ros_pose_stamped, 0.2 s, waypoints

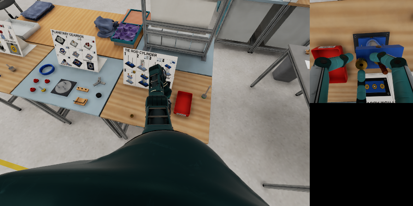R 545 57 959, 0 0 -100, 58 81 0, 41, tips 0 -29 152, 25 15 152, -25 14 152. Base. Camera 95 14 1720, 48 11 -87, 21 -98 0
pose: {position: {x: 0.5454, y: 0.0569, z: 0.9587}, orientation: {x: 0.306, y: 0.952, z: -0.002, w: 0.002}}
gripper: {position: 0.0415}
thumb: {thumb_x: 0.0000, thumb_y: -0.0288, thumb_z: 0.1522}
index: {index_x: 0.0255, index_y: 0.0147, index_z: 0.1524}
middle: {middle_x: -0.0250, middle_y: 0.0145, middle_z: 0.1520}
base: {forward: 0.0000, left: 0.0000, turn_left: 0.000}

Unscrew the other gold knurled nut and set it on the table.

pose: {position: {x: 0.5457, y: 0.0572, z: 0.9584}, orientation: {x: 0.313, y: 0.950, z: -0.001, w: 0.001}}
gripper: {position: 0.0408}
thumb: {thumb_x: 0.0000, thumb_y: -0.0287, thumb_z: 0.1522}
index: {index_x: 0.0256, index_y: 0.0147, index_z: 0.1523}
middle: {middle_x: -0.0251, middle_y: 0.0145, middle_z: 0.1520}
base: {forward: -0.0002, left: 0.0000, turn_left: 0.000}
